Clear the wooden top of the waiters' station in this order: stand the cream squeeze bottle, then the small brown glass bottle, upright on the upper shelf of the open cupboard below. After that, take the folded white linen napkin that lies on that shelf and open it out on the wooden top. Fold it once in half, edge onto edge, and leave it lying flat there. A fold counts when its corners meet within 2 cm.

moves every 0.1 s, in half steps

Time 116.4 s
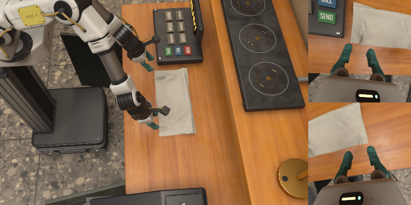C563 R503755361541591503506500400035e445650401 L498754423549587497495500400035e420655448

L539566484500492500500
L544580487500492500500
L537570491500494500500
L522556498
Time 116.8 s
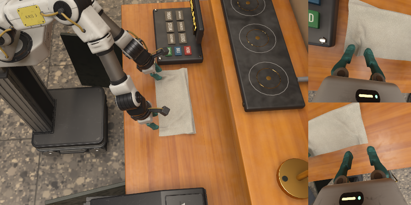C563 R502754361541591503506500400035e445650401 L507770419548588501500501400022e426675449

L511544501
L502528501
L499516502499500498507
L497506505
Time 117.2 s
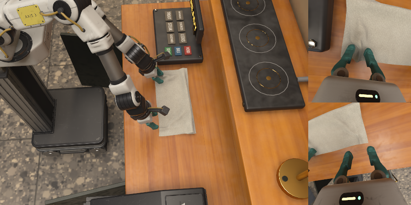C563 R502754361541591503506500400035e445650401 L508775419549587500500500400022e427684451

L496504509499500498514
L498504513
L497504511500500500511
L498504513
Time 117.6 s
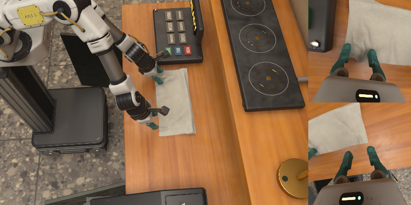C563 R502754361541591503506500400035e445650401 L508775421550587500500500400041e427683451

L498504513
hold
L496502507501500502500
L495488506
